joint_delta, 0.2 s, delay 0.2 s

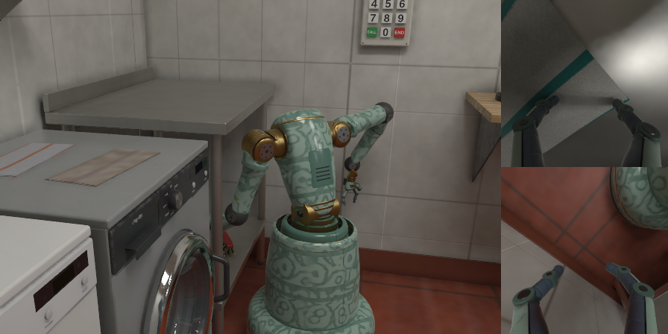R joints 11 106 -56 124 54 -28 -41, 219 -371 432, -1 0 -100, 0 100 0, 44, tips 0 -28 96, 0 28 97. L joints 29 8 31 64 3 -75 -26, 370 349 263, 0 0 -100, -99 -12 0, 55, tips 0 35 96, 0 -31 97. Torso joints 25. Camera -1227 1028 1226, 81 -50 -31, -52 -85 1

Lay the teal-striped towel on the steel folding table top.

R500500501501501498500501t500500500i500500500 L505504499476501518499499t500497500i500496500
